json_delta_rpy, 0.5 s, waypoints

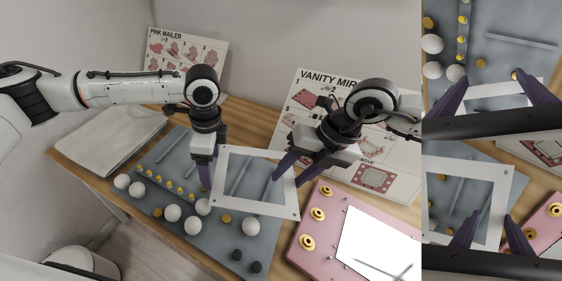R 446 -119 94, -1 21 -98, 4 -98 -22, 52. L 436 87 86, 0 -7 -100, 100 5 0, 100. Base. Camera 148 19 514, 67 16 -73, 23 -97 0

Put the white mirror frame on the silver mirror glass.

{"right": {"position": {"x": -2.1, "y": 8.4, "z": 1.9}, "rotation": {"roll": 1.9, "pitch": 0.0, "yaw": 0.2}, "grip": 0.39}, "left": {"position": {"x": 0.6, "y": -10.4, "z": 1.9}, "rotation": {"roll": -1.8, "pitch": -0.3, "yaw": 0.1}}, "base": {"forward": 0.0, "left": 0.0, "turn_left": -9.7}}
